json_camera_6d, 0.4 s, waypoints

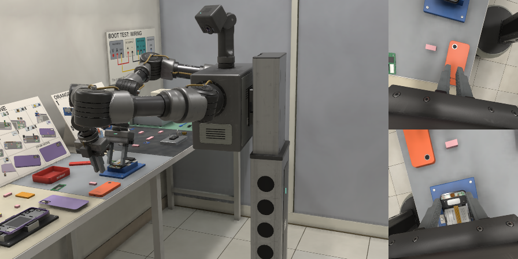R -304 125 1771, -11 99 -7, -91 -7 41, 51. L -333 137 1599, 16 85 50, 91 7 -41, 12. Base. Camera 1396, -3 -97 -24
{"right": {"position": [-0.304, 0.125, 1.771], "rotation": [-0.401, -0.111, -0.909, -0.910, -0.071, 0.410], "gripper": 0.051}, "left": {"position": [-0.333, 0.137, 1.599], "rotation": [0.386, -0.522, 0.760, 0.909, 0.072, -0.412], "gripper": 0.012}, "base": [0.000, 0.000, 0.000]}

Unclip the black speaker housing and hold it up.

{"right": {"position": [-0.304, 0.121, 1.770], "rotation": [-0.401, -0.113, -0.909, -0.909, -0.072, 0.410], "gripper": 0.035}, "left": {"position": [-0.333, 0.138, 1.600], "rotation": [0.378, -0.526, 0.762, 0.912, 0.069, -0.405], "gripper": 0.012}, "base": [0.000, 0.000, -0.001]}
